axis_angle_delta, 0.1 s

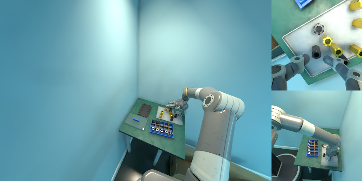R 723 -33 882, 2 5 -100, 55 83 5, 29, tips 0 -28 176, 30 122 159, 0 25 178, -30 125 157. Base. Camera 23 184 1637, 75 25 -62, 32 -95 0

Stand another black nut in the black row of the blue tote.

position: 0.0 0.0 0.0; rotation: -0.40 -0.89 -0.22 0.3; gripper: 2.9; thumb: 0.0 0.0 0.0; index: 0.0 0.3 -0.3; middle: 0.0 0.0 0.0; ring: 0.0 0.0 0.0
base: 0.0 0.0 0.0
